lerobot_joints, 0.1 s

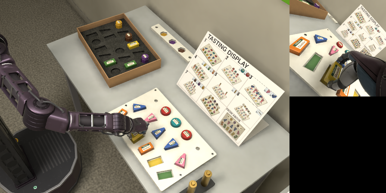R joints 85 88 -112 71 125 -33 -41, 420 -554 50, 0 0 -100, 100 8 0, 53, tips 13 6 104, 20 72 105, 5 72 105, -8 35 47, -18 35 43. Torso joints 705. Base. Camera 82 -1121 1119, 34 52 -78, 83 -55 0
{"j1.pos": 85.1, "j2.pos": 87.9, "j3.pos": -111.6, "j4.pos": 71.4, "j5.pos": 124.8, "j6.pos": -32.8, "j7.pos": -40.9, "grip.pos": 66, "thumb_x.pos": 12.6, "thumb_y.pos": 6.2, "thumb_z.pos": 104.5, "index_x.pos": 20.5, "index_y.pos": 71.6, "index_z.pos": 105.1, "middle_x.pos": 5.5, "middle_y.pos": 71.9, "middle_z.pos": 105.0, "ring_x.pos": -8.2, "ring_y.pos": 35.2, "ring_z.pos": 46.9, "little_x.pos": -18.3, "little_y.pos": 34.9, "little_z.pos": 43.2, "t1.pos": 704.6, "forward.pos": 0.0, "left.pos": 0.0, "turn_left.pos": 0.0}

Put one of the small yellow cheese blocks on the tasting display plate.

{"j1.pos": 84.1, "j2.pos": 87.4, "j3.pos": -112.0, "j4.pos": 70.9, "j5.pos": 126.3, "j6.pos": -31.8, "j7.pos": -42.2, "grip.pos": 47, "thumb_x.pos": 13.5, "thumb_y.pos": 24.7, "thumb_z.pos": 102.5, "index_x.pos": 19.4, "index_y.pos": 61.9, "index_z.pos": 104.5, "middle_x.pos": 5.2, "middle_y.pos": 63.1, "middle_z.pos": 103.4, "ring_x.pos": -8.2, "ring_y.pos": 34.9, "ring_z.pos": 47.1, "little_x.pos": -17.9, "little_y.pos": 34.6, "little_z.pos": 43.5, "t1.pos": 704.6, "forward.pos": 0.0, "left.pos": 0.0, "turn_left.pos": 0.0}
